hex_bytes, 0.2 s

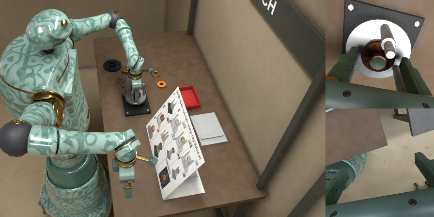R -74 971 544, 1 100 0, 11 0 -99, 110. L -88 1198 1184, -1 100 0, 21 0 -98, 69. Base. Camera 1290, 3 74 67, 100 -5 0

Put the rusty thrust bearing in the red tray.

8008008008008008000007FB7F87FD80080080080F800800800
